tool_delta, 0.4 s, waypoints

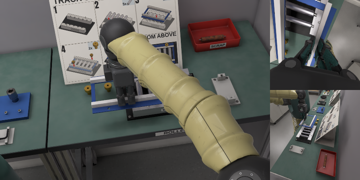R -79 745 638, 0 100 0, 13 0 -99, 12. Camera 1700, -5 74 67, 100 7 0

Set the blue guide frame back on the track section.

R583483498501500500494
